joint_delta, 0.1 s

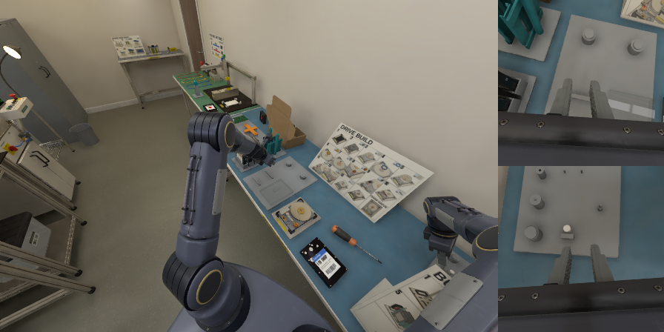R joints 10 54 -12 66 -48 67 -60, 541 -479 82, -20 -53 -83, -93 37 -2, 26. L joints -3 42 -20 89 51 19 102, 652 248 126, 60 -22 -77, -34 -94 0, 24. Torso joints 580. Camera 45 39 736, 61 34 -72, 49 -87 0

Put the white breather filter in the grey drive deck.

R535507501476476461421500
